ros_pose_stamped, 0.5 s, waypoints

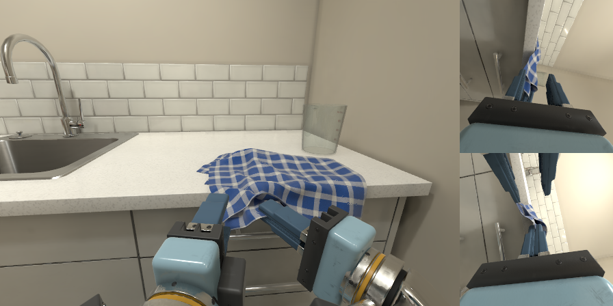R 63 349 916, -53 84 9, 4 -8 100, 2. L -16 332 921, 25 97 2, -4 -1 100, 43. Camera -21 94 1088, 9 95 -29, 100 -9 0
right_pose: {position: {x: 0.0629, y: 0.3488, z: 0.9156}, orientation: {x: 0.189, y: -0.649, z: -0.709, w: 0.202}}
right_gripper: {position: 0.0020}
left_pose: {position: {x: -0.0157, y: 0.3320, z: 0.9211}, orientation: {x: 0.077, y: 0.696, z: 0.706, w: 0.104}}
left_gripper: {position: 0.0434}

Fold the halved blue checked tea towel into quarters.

right_pose: {position: {x: 0.0630, y: 0.3487, z: 0.9157}, orientation: {x: 0.189, y: -0.649, z: -0.708, w: 0.202}}
right_gripper: {position: 0.0001}
left_pose: {position: {x: -0.0183, y: 0.3262, z: 0.9047}, orientation: {x: 0.048, y: 0.682, z: 0.714, w: 0.151}}
left_gripper: {position: 0.0590}
